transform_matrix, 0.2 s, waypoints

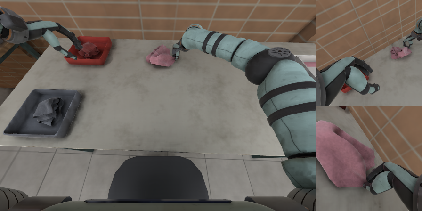R 739 -102 12, 1 0 -100, 96 29 1, 0, tips 13 35 102, 17 47 104, 4 47 104. L 514 274 220, 8 -34 -94, -100 0 -8, 35, tips 12 -15 104, 18 -63 105, 3 -64 105. Base. Head 0 49. Camera 191 1 450, 46 0 -89, 0 -100 0
right matrix: -0.295 0.956 0.010 0.739 0.956 0.295 -0.003 -0.102 -0.006 0.009 -1.000 0.012; gripper: 0.000; thumb: 0.013 0.035 0.102; index: 0.017 0.047 0.104; middle: 0.004 0.047 0.104
left matrix: -0.025 -0.997 0.078 0.514 -0.940 -0.003 -0.342 0.274 0.341 -0.082 -0.936 0.220; gripper: 0.035; thumb: 0.012 -0.015 0.104; index: 0.018 -0.063 0.105; middle: 0.003 -0.064 0.105
base: 0.000 0.000 0.000
head: 0.000 0.849

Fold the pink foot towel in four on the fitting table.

right matrix: -0.295 0.955 0.010 0.738 0.956 0.295 -0.004 -0.101 -0.007 0.008 -1.000 0.018; thumb: 0.016 0.052 0.094; index: 0.017 0.034 0.098; middle: 0.004 0.041 0.101
left matrix: -0.025 -0.997 0.078 0.514 -0.940 -0.003 -0.341 0.274 0.340 -0.082 -0.937 0.220
